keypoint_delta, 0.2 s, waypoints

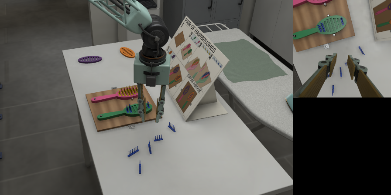R 25 807 968, -1 100 0, 100 1 -9, 39. Base. Camera 1779, 1 60 80, 100 -1 0

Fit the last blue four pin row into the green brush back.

R510501485501500491501499509 B500500500
